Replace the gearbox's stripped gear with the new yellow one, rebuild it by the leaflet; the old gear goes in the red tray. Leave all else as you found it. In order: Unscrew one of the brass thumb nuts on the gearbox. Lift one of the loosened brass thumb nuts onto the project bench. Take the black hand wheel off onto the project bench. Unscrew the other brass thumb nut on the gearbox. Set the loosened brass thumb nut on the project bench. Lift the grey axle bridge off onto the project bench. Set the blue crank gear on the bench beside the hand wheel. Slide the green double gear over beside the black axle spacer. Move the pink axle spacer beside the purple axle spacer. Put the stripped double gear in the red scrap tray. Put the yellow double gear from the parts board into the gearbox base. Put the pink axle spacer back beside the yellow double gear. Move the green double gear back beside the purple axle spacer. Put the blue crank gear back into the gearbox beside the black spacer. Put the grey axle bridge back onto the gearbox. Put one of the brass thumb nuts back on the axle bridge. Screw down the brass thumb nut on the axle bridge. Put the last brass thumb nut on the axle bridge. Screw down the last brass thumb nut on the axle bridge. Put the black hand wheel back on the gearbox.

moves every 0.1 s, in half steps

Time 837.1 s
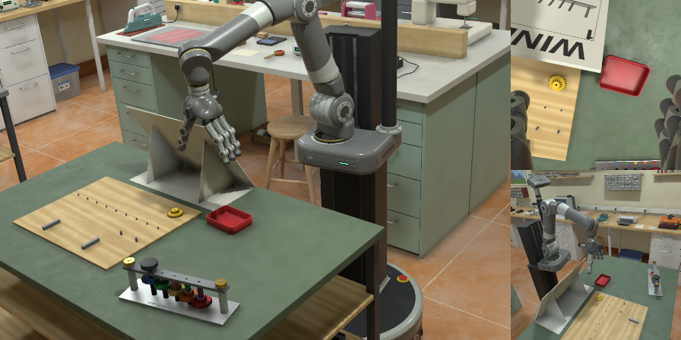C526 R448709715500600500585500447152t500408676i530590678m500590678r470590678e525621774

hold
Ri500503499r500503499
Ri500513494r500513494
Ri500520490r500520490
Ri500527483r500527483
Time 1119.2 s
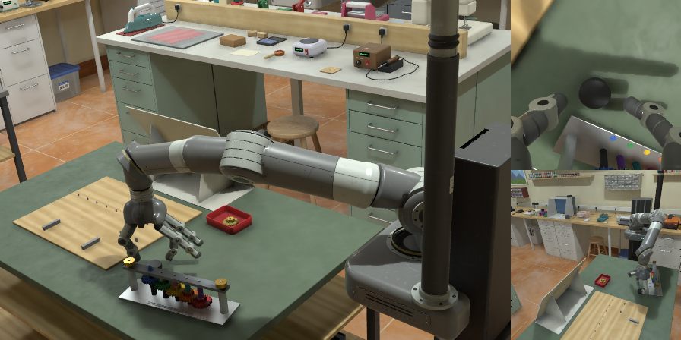C526 R411752643500600500600500496066t500454676i530624657m500544678r470625657e483657581

R500536500t500505500m500495500
R499530502t500505500m500495500
R502516501t500505500m500495500
Rt500505500m500495500
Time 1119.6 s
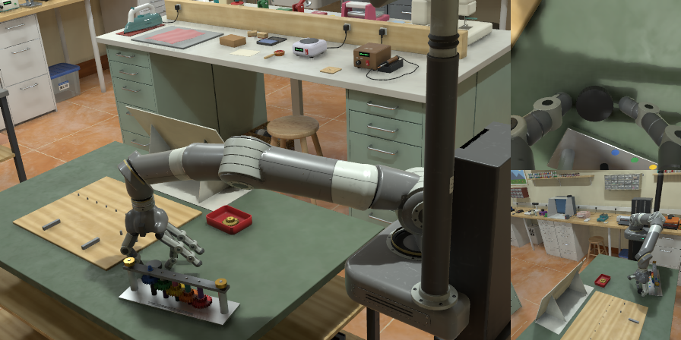C526 R411759643500600500600500496054t500460676i530624657m500537678r470624657e482660581

R500500500t500505500m500495500
Rt500505500m500495500
R500500500t500505500m500495500
Rt500505500m500495500
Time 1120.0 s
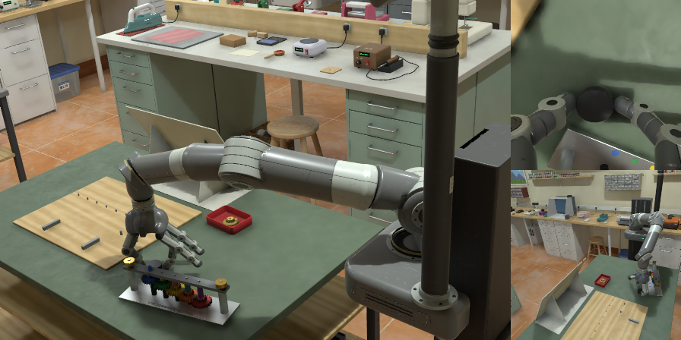C526 R411759643500600500600500496043t500465676i530624657m500532678r470624657e482660581

Rt500505500m500495500
Rt500503499m500495499r500499501
Rt500508497i500495505m500487496r500497503
Rt500513496i500493506m500479493r500494505
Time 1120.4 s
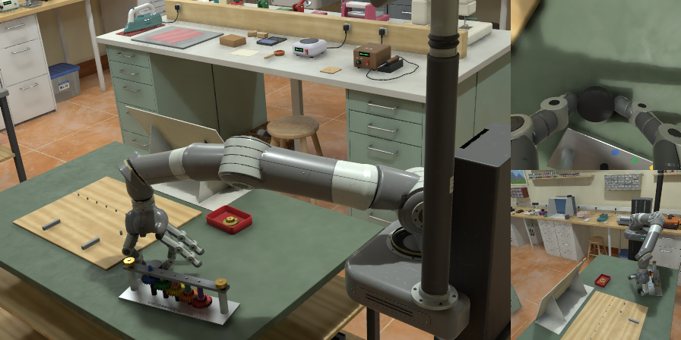C526 R411759643500600500600500496039t500467676i530624658m500530678r470624657e482660581

R500496500t500514496i500493506m500478493r500492506
R500480500t500515496i500492506m500477493r500492506
R500460500i500492506r500492506
R501440496500496500500i500492506r500492505
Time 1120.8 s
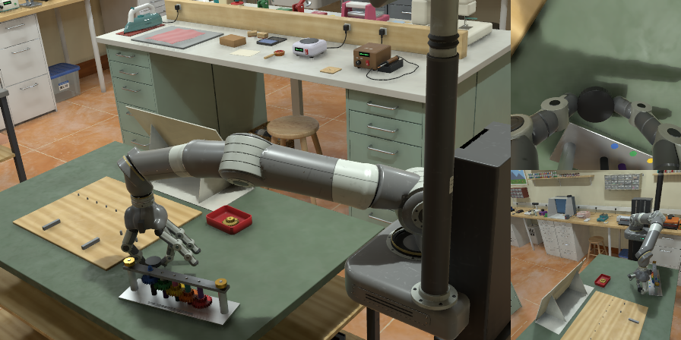C526 R411754643500600500600500496038t500468676i530614666m500529678r470614665e483658581

R502424494500492500500i500492505r500492505
R503418486500484500500i500492505r500492505
R504420476501472498500r500493504
R506432453501452498500i500494503r500493504
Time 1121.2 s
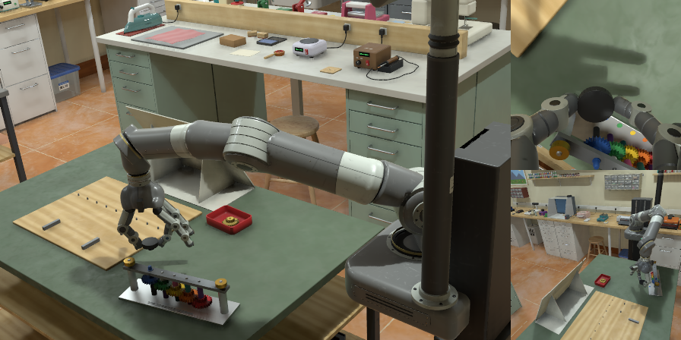C526 R411737640500600500600500509038t500468676i530605672m500529678r470605671e487648579

R507448432500432500500r500493504
R508472422500420500500
R508492422501416498500i500496502r500494503
R509502427501420498500
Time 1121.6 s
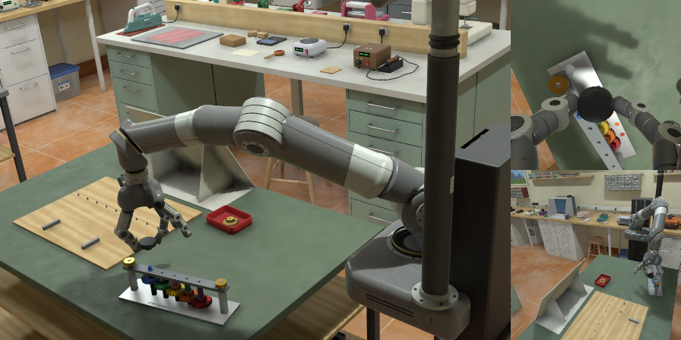C526 R413730623499600500578500563038t500468676i530600674m500529678r470598675e494636571

R508504435499430497500i500496502e519474475
R506510453499450497500
R503516473498472499500
R501512490498488499500
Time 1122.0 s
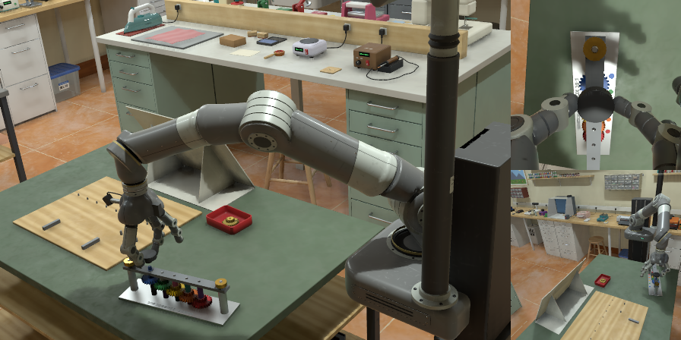C526 R414733613500600500547500588038t500468676i530596676m500529678r470595676e496632567

hold
hold
hold
R500504500
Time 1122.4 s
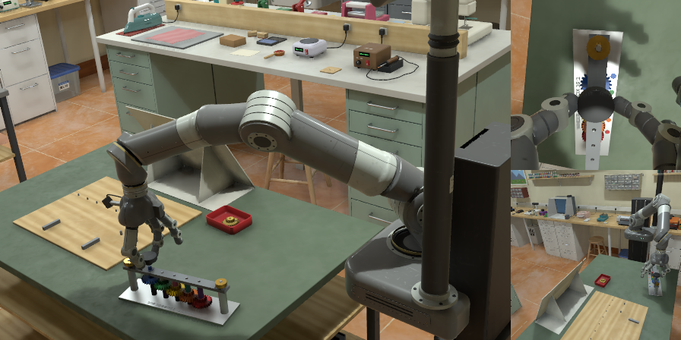C526 R414733612500600500546500589038t500468676i530596676m500529678r470595676e496632568

R500508500
R499512502502500501500
R499512502
R500512500
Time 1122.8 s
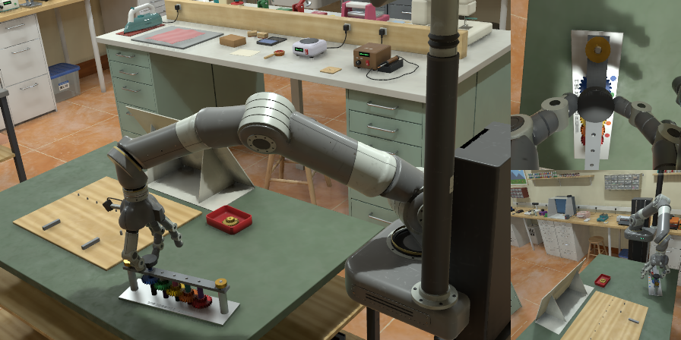C526 R414736613500600500546499589038t500468676i530596676m500529678r470595676e496633567

R500512500
R502512501
R502510501
R500506500
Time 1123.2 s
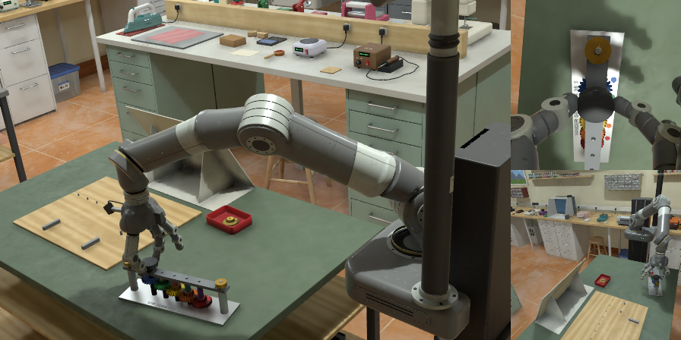C526 R414738613500600500546500589038t500468676i530596676m500529678r470595676e495634567

hold
hold
hold
R500500500
R500496500
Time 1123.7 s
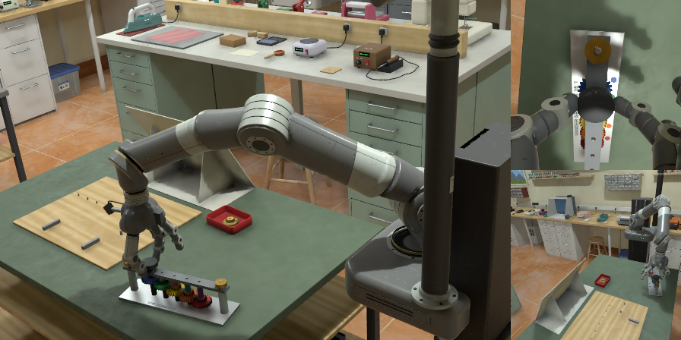C526 R414738613500600500546499589038t500468676i530596676m500529678r470595676e495634567

R500496500
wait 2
Rt500507498m500488497
Rt500499500m500499500
Rt500498500m500501500
Rt500497500m500502500
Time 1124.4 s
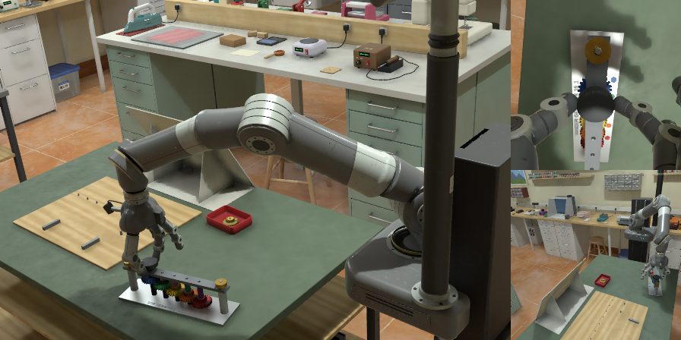C526 R414737613500600501546499589041t500466676i530596676m500531678r470595676e495634567

Rt500497500m500503500
Rt500493500i500508496m500508500r500508496
Rt500485500i500517490m500516500r500519490
Rt500484500i500520487m500516500r500520488
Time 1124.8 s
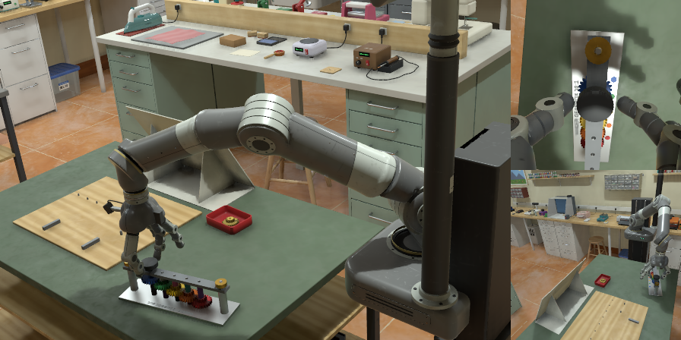C526 R414737613500600500546499589056t500459676i530604672m500539678r470603672e495634567

Ri500516489r500518488
Ri500513490r500512491
Rr500508493
Ri500505496
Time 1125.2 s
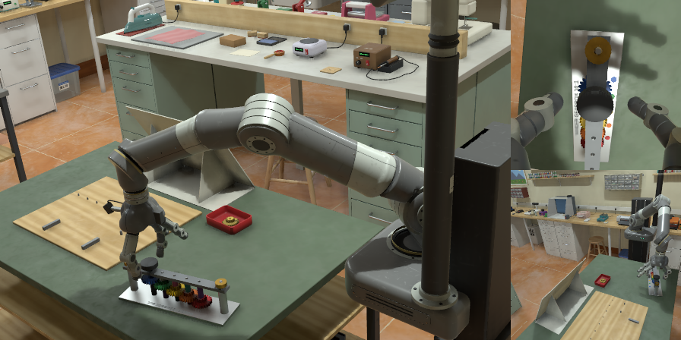C526 R414737613500600500546499589078t500448676i530622659m500550678r470622659e495634567

Ri500503498r500502498
hold
Rr500501499
hold
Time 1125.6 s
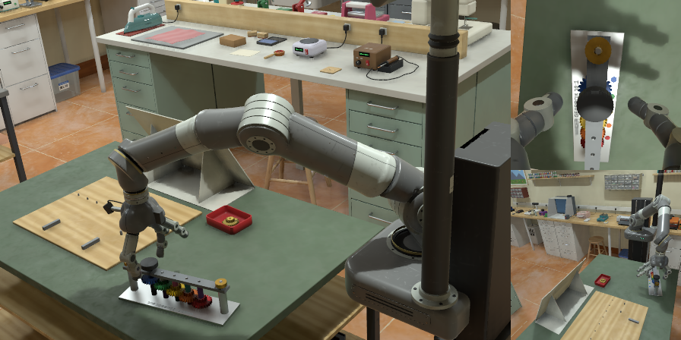C526 R414737613500600500546499589079t500448676i530624658m500550678r470624657e495634567

R502490501i500501499
R502474501
R500456500
R500438500i500502498
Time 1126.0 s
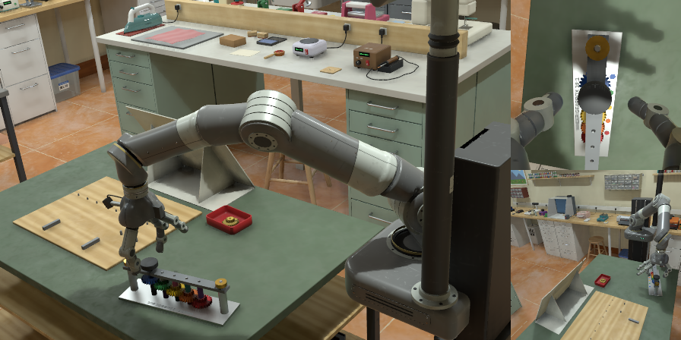C526 R414732613500600500546500589079t500448676i530623658m500550678r470624657e497632567

R503428503
R507426511
R513430524
R520438539
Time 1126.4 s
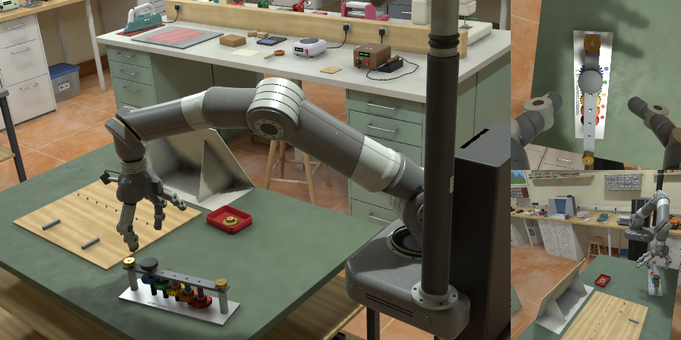C526 R416716615500600501546500589079t500448676i530623659m500550678r470624657e501626569

R526450552
R530462559
R529476557
R521486542
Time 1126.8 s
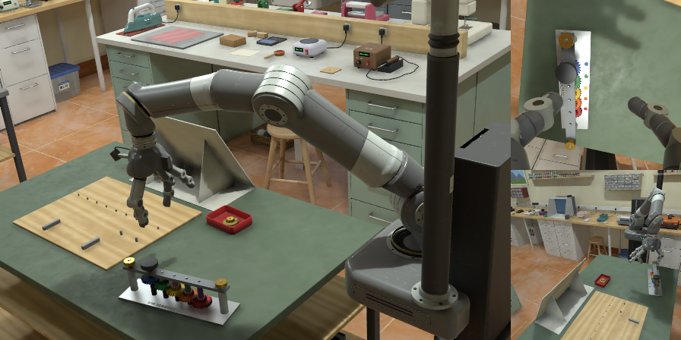C526 R422707627500600500546500589079t500448676i530623659m500550678r470624657e504622575

R513494524
R505498510500500500500
R501500503
hold
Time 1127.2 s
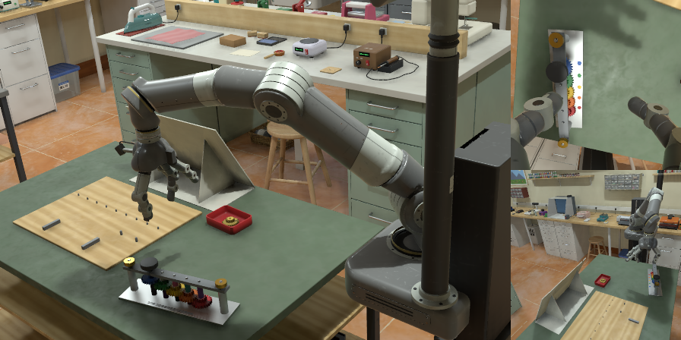C526 R424706630500600500546500589079t500448676i530623659m500550678r470624657e505621576

hold
hold
hold
hold
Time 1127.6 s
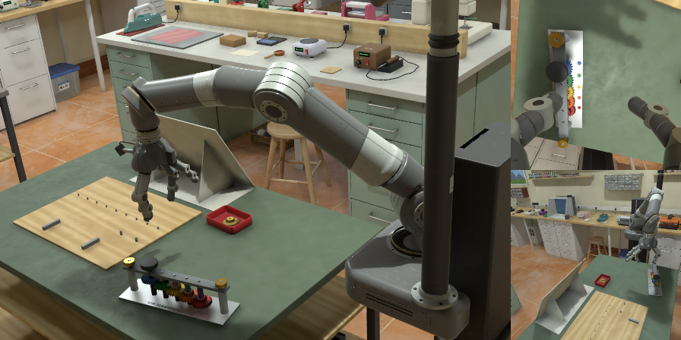C526 R424706630500600500546500589079t500448676i530623659m500550678r470624657e505621576

hold
hold
hold
hold
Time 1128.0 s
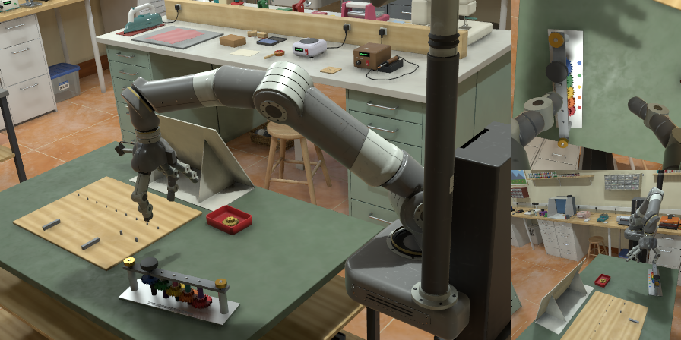C526 R424706630500600500546500589079t500448676i530623659m500550678r470624657e505621576

done
